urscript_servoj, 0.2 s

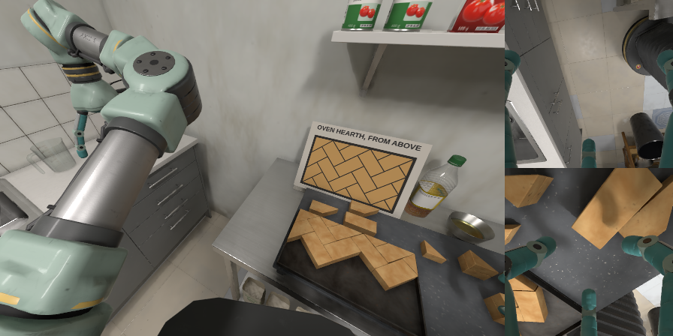R joints 112 99 -111 112 -128 106 -14, 315 -551 152, 7 -1 -100, -99 11 -7, 77, tips 0 -46 147, 40 23 147, -40 23 146. L joints 112 -9 84 79 -64 -129 63, 485 433 379, 0 0 -100, 0 -100 0, 142, tips 0 82 147, 71 -41 147, -71 -41 147. Torso joints 479. Base. Camera 110 10 626, 77 11 -63, 14 -99 0
servoj([1.9570, 1.7326, -1.9423, 1.9508, -2.2358, 1.8516, -0.2427]) # right
rq_move(118) # right
set_thumb([0.000, -0.046, 0.147]) # right
set_index([0.040, 0.023, 0.147]) # right
set_middle([-0.040, 0.023, 0.146]) # right
servoj([1.9585, -0.1652, 1.4673, 1.3870, -1.1115, -2.2556, 1.1006]) # left
rq_move(0) # left
set_thumb([0.000, 0.082, 0.147]) # left
set_index([0.071, -0.041, 0.147]) # left
set_middle([-0.071, -0.041, 0.147]) # left
set_torso([0.479])
set_base([0.000, 0.000, 0.0000])

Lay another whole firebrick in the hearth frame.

servoj([1.9491, 1.7661, -1.9246, 1.8415, -2.2468, 1.8589, -0.2799]) # right
rq_move(119) # right
servoj([1.9572, -0.1653, 1.4668, 1.3882, -1.1108, -2.2544, 1.0987]) # left
set_base([0.000, 0.000, 0.0003])
